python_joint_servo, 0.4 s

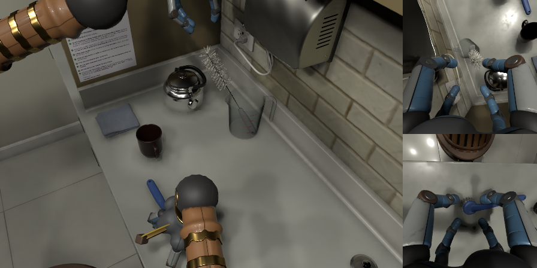R joints 62 75 -97 131 82 -81 24, 498 -157 55, -4 26 -97, 71 69 15, 73, tips 0 -47 178, 46 0 178, 0 46 178, -46 0 178. L joints -28 112 91 85 -84 -106 -34, 796 276 366, 23 -46 -86, -94 -34 -7, 86, tips 0 53 179, 53 0 179, 0 -53 179, -53 0 179. Torso joints 330. Camera 353 -551 885, 32 60 -73, 88 -47 -1
right.servo_j([1.074, 1.313, -1.691, 2.279, 1.425, -1.420, 0.422])
right.gripper.move(0.073)
right.move_thumb(0.000, -0.047, 0.178)
right.move_index(0.046, 0.000, 0.178)
right.move_middle(0.000, 0.046, 0.178)
right.move_ring(-0.046, 0.000, 0.178)
left.servo_j([-0.489, 1.948, 1.591, 1.487, -1.466, -1.842, -0.594])
left.gripper.move(0.086)
left.move_thumb(0.000, 0.053, 0.179)
left.move_index(0.053, 0.000, 0.179)
left.move_middle(0.000, -0.053, 0.179)
left.move_ring(-0.053, 0.000, 0.179)
torso.move(0.330)

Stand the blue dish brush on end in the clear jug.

right.servo_j([1.073, 1.283, -1.743, 2.264, 1.367, -1.396, 0.416])
right.gripper.move(0.075)
right.move_thumb(0.000, -0.048, 0.179)
right.move_index(0.048, 0.000, 0.179)
right.move_middle(0.000, 0.048, 0.179)
right.move_ring(-0.048, 0.000, 0.179)
left.move_index(0.052, 0.000, 0.179)
